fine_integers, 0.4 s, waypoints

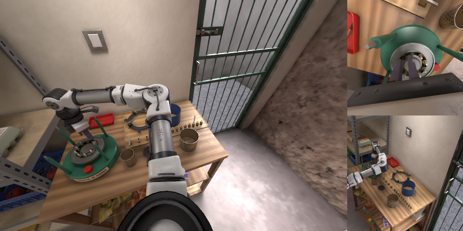R 665 343 147, 0 0 -100, -74 -67 0, 15. Base. Camera 252 -13 616, 72 -12 -68, -16 -99 0
66536,34293,14664,28717,-12734,66,1546,0,0,0

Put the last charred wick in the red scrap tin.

66588,34606,11929,28731,-12742,151,1546,5,-3,-1
